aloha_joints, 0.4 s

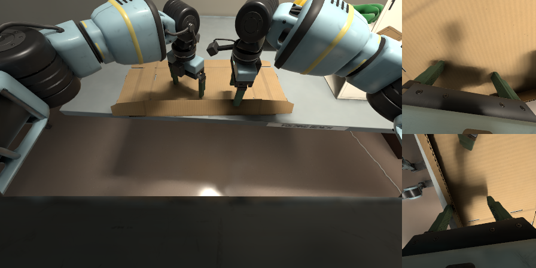R joints 119 26 -81 89 84 -96 -28, 566 -111 48, 4 0 -100, 100 1 4, 80. L joints 124 9 -94 62 -88 86 -163, 624 49 15, 1 0 -100, -58 -82 0, 110. Torso joints 304. Base. Head 0 60. Camera 210 0 387, 50 0 -87, 0 -100 0
[2.164, 0.157, -1.637, 1.075, -1.536, 1.510, -2.840, 1.00, 2.078, 0.447, -1.406, 1.554, 1.462, -1.681, -0.489, 0.73, 0.304, 0.000, 0.000, 0.000, 0.002, 1.052]

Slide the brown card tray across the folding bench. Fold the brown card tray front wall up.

[2.154, 0.153, -1.642, 1.068, -1.538, 1.503, -2.846, 1.00, 2.071, 0.445, -1.414, 1.545, 1.440, -1.665, -0.495, 0.72, 0.303, 0.000, 0.000, 0.000, 0.001, 1.052]
